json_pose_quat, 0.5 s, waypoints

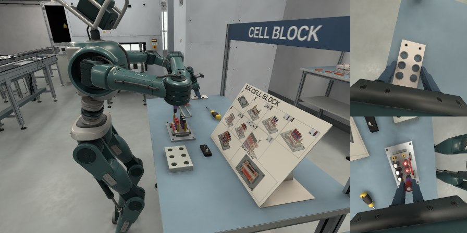R 368 -85 158, 0 -1 -100, -100 0 0, 17. L 638 392 15, 37 0 -93, 0 -100 0, 61. Base. Camera 208 -950 484, 16 89 -42, 98 -18 -1
{"right": {"position": [0.368, -0.085, 0.158], "rotation": [0.003, 0.706, -0.708, 0.001], "gripper": 0.017}, "left": {"position": [0.638, 0.392, 0.015], "rotation": [0.001, 0.982, -0.001, 0.189], "gripper": 0.061}, "base": [0.000, 0.000, 0.000]}

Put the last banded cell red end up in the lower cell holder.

{"right": {"position": [0.370, -0.076, 0.097], "rotation": [-0.001, 0.707, -0.707, -0.001], "gripper": 0.000}, "left": {"gripper": 0.052}}
